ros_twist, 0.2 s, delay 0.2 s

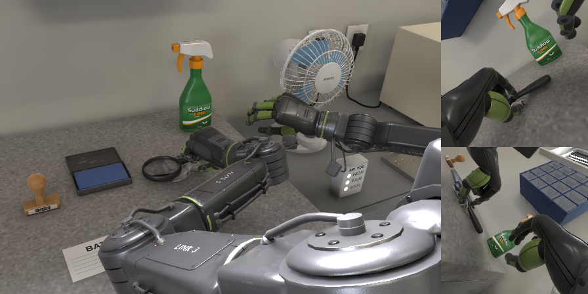R 659 -94 69, 78 34 -52, 17 68 71, 24, tips 15 27 124, 23 67 126, 6 66 125, -10 41 66, -21 39 60. L 630 64 27, 53 16 -83, -79 -24 -56, 6, tips 15 -32 125, 16 -62 125, 6 -44 74, -10 -40 66, -21 -39 59. Camera -58 380 531, 75 -40 -52, -45 -89 4

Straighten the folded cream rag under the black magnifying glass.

right_twist: {linear: {x: 0.000, y: 0.000, z: 0.000}, angular: {x: 0.00, y: 0.00, z: 0.00}}
right_gripper: {position: 0.024}
right_thumb: {thumb_x: 0.000, thumb_y: 0.000, thumb_z: 0.000}
right_index: {index_x: 0.000, index_y: 0.000, index_z: 0.000}
right_middle: {middle_x: 0.000, middle_y: 0.000, middle_z: 0.000}
right_ring: {ring_x: 0.000, ring_y: 0.000, ring_z: 0.000}
right_little: {little_x: 0.000, little_y: 0.000, little_z: 0.000}
left_twist: {linear: {x: -0.020, y: -0.001, z: 0.035}, angular: {x: 0.00, y: 0.00, z: 0.00}}
left_gripper: {position: 0.005}
left_thumb: {thumb_x: 0.000, thumb_y: 0.000, thumb_z: 0.000}
left_index: {index_x: 0.000, index_y: 0.000, index_z: 0.000}
left_middle: {middle_x: 0.000, middle_y: 0.000, middle_z: 0.000}
left_ring: {ring_x: 0.000, ring_y: 0.000, ring_z: 0.000}
left_little: {little_x: 0.000, little_y: 0.000, little_z: 0.000}
